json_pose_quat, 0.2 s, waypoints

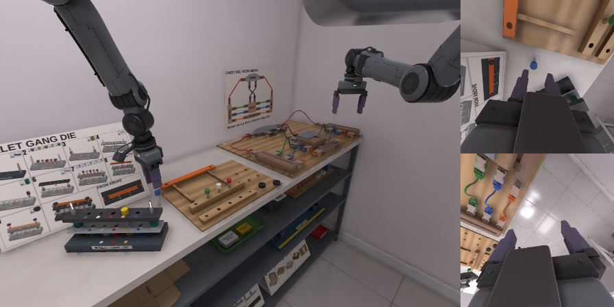R 590 -188 259, 0 0 -100, 0 -100 0, 94. L 218 550 109, 5 -4 -100, -65 -76 0, 36. Base. Camera -407 239 490, 91 8 -40, 8 -100 -2
{"right": {"position": [0.590, -0.188, 0.259], "rotation": [0.000, 1.000, 0.000, 0.000], "gripper": 0.094}, "left": {"position": [0.218, 0.550, 0.109], "rotation": [0.008, 0.939, -0.344, 0.029], "gripper": 0.036}, "base": [0.000, 0.000, 0.000]}

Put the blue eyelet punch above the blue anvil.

{"right": {"position": [0.590, -0.188, 0.258]}, "left": {"position": [0.226, 0.551, 0.096], "rotation": [0.003, 0.930, -0.368, 0.008]}}
